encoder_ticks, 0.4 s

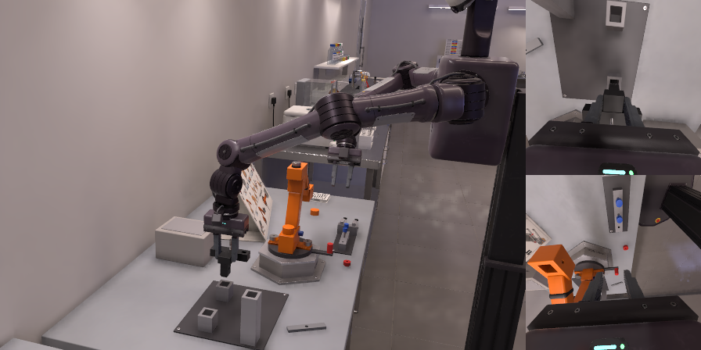R joints 90 54 -111 115 -45 10 54, 406 -87 1031, -5 53 -85, -100 -9 0, 38. L joints 83 32 -123 41 -58 25 23, 605 385 932, 1 -5 -100, 100 9 0, 35. Torso joints 879. Base. Camera 98 1473 1525, 34 -90 -29, -93 -36 4
3076,2667,782,3357,1536,2165,2668,38,2994,2410,649,2510,1386,2335,2305,35,879,0,0,2048

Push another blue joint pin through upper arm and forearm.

2976,2681,703,3285,1665,2160,2544,34,2999,2413,650,2516,1382,2334,2305,0,875,0,0,2048
